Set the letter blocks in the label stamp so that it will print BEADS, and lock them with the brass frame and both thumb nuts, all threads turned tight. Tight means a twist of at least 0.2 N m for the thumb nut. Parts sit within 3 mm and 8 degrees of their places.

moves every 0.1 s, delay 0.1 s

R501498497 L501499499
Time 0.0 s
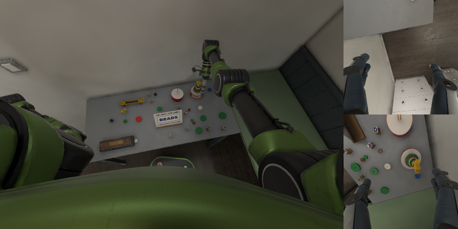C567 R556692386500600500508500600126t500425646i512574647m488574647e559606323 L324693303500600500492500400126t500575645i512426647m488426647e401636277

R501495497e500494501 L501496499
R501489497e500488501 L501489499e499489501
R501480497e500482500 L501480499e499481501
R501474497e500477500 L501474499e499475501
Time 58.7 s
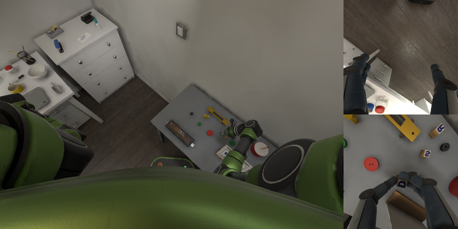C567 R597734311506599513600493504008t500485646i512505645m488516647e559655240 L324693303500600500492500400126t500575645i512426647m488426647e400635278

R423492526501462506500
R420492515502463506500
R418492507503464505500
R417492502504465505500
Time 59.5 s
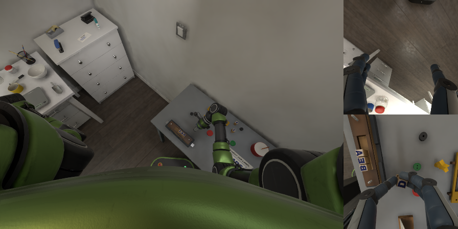C567 R547729322487598514568499574008t500485646i512505645m488516647e560655244 L324693303500600500492500400126t500575645i512426647m488426647e400635278

R429495499504479504500
R438499498504483503500
R451504499503488503500
R466510499502492502500
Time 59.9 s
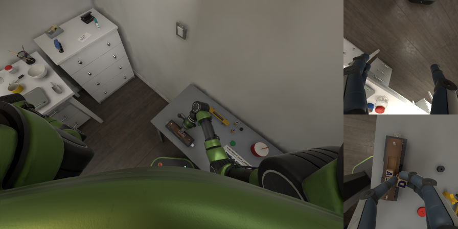C567 R523727322480597514547497588008t500485646i512505645m488516647e559654247 L324693303500600500492500400126t500575645i512426647m488426647e401636278

R480513499501495502500
R490511500
R497508499
hold
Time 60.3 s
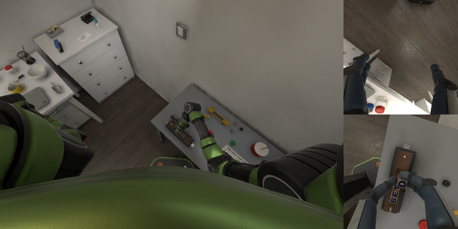C567 R514731322478597514541496591008t500485646i512505645m488516647e557654250 L324693303500600500492500400126t500575645i512426647m488426647e401636278

hold
hold
hold
R501506497502499501500
R501511494504499502500
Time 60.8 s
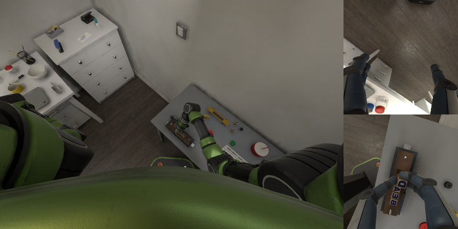C567 R514732322477596514540496591008t500485646i512505645m488516647e557654251 L324693303500600500492500400126t500575645i512426647m488426647e401636278

R502516493
R503517494
R503515496
R503511497
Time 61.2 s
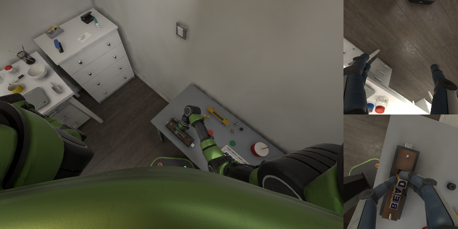C567 R514736321476596517540494592008t500485646i512505645m488516647e558654249 L324693303500600500492500400126t500575645i512426647m488426647e401636278

R502507499
R502504500
R503502501
R503501501
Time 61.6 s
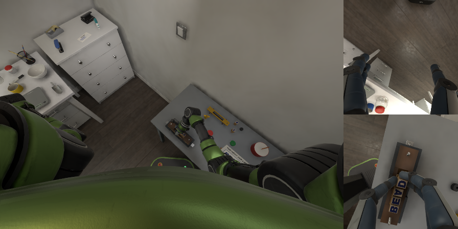C567 R514739321476595517540494592008t500485646i512505645m488516647e558654250 L324693303500600500492500400126t500575645i512426647m488426647e401636278

R502502499502500499500
R500502498504500497500
R499503496506500495500
R499503495507500494500
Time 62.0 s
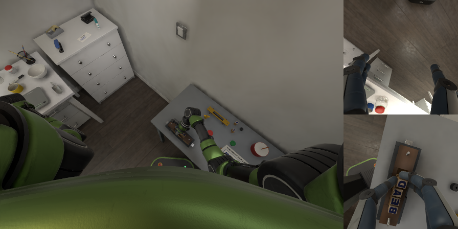C567 R515740321477595519539492592008t500485646i512505645m488516647e558654249 L324693303500600500492500400126t500575645i512426647m488426647e401636278

R500503495
R501502496
hold
hold
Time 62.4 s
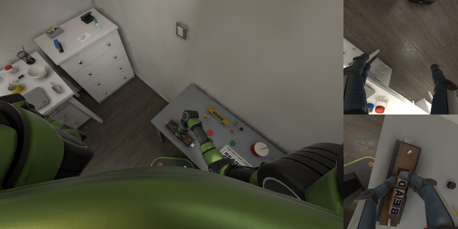C567 R514741320482595524539485591008t500485646i512505645m488516647e558655246 L324693303500600500492500400126t500575645i512426647m488426647e401636278

R501500499
hold
hold
Rt500502500m500496499
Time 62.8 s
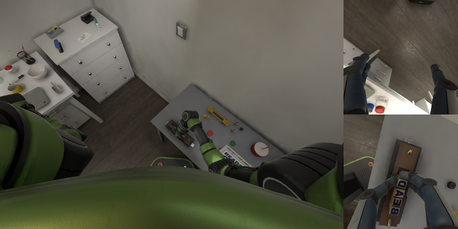C567 R514741320482595524539484591008t500485646i512505645m488516647e558655246 L324693303500600500492500400126t500575645i512426647m488426647e401636278

Rt500499500m500499500
Rt500498500i500502500m500501500
Rt500497500i500503500m500503500
Rt500496499i500505500m500504499
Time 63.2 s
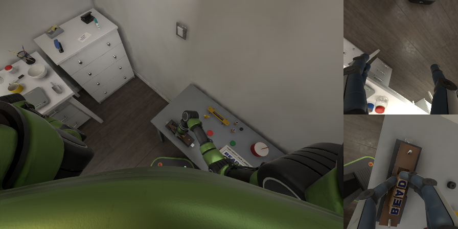C567 R514741320482595524539484591011t500484646i512506645m488518648e558655246 L324693303500600500492500400126t500575645i512426647m488426647e401636278

Rt500493500i500513501m500507500
Ri500513501m500504499
Rm500501499
Rt500499500i500506501
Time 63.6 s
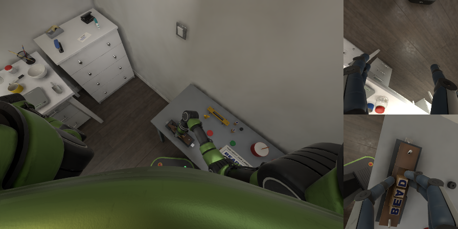C567 R514741320482595524539484591026t500477646i512518646m488523647e558655246 L324693303500600500492500400126t500575645i512426647m488426647e401636278

Rm500499500
R501495499
R501487499
R507476499500502500500
